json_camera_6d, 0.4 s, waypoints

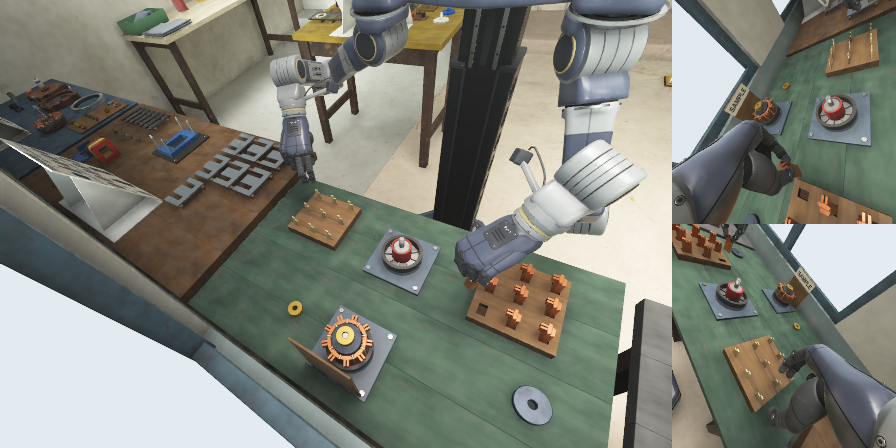R -68 -145 799, 17 62 77, -4 78 -62, 52, tips 15 14 124, 24 81 126, 6 80 125, -10 40 66, -21 39 59. L 249 84 547, 17 62 77, 97 -24 -2, 0, tips 15 -36 124, 16 -56 125, 7 -45 63, -10 -43 56, -22 -42 51. Base. Camera 1441, -17 -62 -77
{"right": {"position": [-0.068, -0.145, 0.799], "rotation": [0.985, -0.074, -0.158, -0.041, 0.783, -0.620], "gripper": 0.052, "thumb": [0.015, 0.014, 0.124], "index": [0.024, 0.081, 0.126], "middle": [0.006, 0.080, 0.125], "ring": [-0.010, 0.040, 0.066], "little": [-0.021, 0.039, 0.059]}, "left": {"position": [0.249, 0.084, 0.547], "rotation": [-0.167, -0.749, 0.641, 0.971, -0.237, -0.023], "gripper": 0.000, "thumb": [0.015, -0.036, 0.124], "index": [0.016, -0.056, 0.125], "middle": [0.007, -0.045, 0.063], "ring": [-0.010, -0.043, 0.056], "little": [-0.022, -0.042, 0.051]}, "base": [0.000, 0.000, 0.000]}

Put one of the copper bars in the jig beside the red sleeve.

{"right": {"position": [-0.068, -0.145, 0.799], "rotation": [0.985, -0.074, -0.159, -0.041, 0.783, -0.621], "gripper": 0.052, "thumb": [0.015, 0.015, 0.124], "index": [0.024, 0.081, 0.126], "middle": [0.006, 0.081, 0.125], "ring": [-0.010, 0.040, 0.066], "little": [-0.021, 0.039, 0.058]}, "left": {"position": [0.232, 0.066, 0.565], "rotation": [0.315, -0.771, 0.553, 0.934, 0.149, -0.324], "gripper": 0.000, "thumb": [0.016, -0.046, 0.121], "index": [0.018, -0.047, 0.122], "middle": [0.007, -0.045, 0.063], "ring": [-0.010, -0.043, 0.056], "little": [-0.022, -0.042, 0.051]}, "base": [0.000, 0.000, 0.000]}
